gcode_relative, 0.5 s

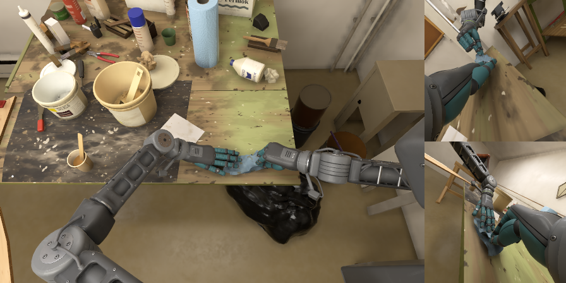R 432 52 838, 26 39 -88, 49 74 47, 0, tips 15 39 125, 17 50 125, 6 45 63, -10 43 55. L 474 208 766, 7 -24 -97, 20 96 -22, 29, tips 56 -104 74, 27 -143 97, 4 -153 102, -17 -145 97. Base. Camera 145 215 1587, 46 -3 -89, -13 -99 -4

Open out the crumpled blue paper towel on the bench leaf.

T1 G91 G1 X-4.0 Y-5.7 Z-6.1 A4.0 B-2.8 C-2.0 S0.0
T2 G91 G1 X0.0 Y0.0 Z0.0 A0.0 B0.0 C0.0 S14.6
T2 M100 (middle) 1.0 -1.1 -0.3
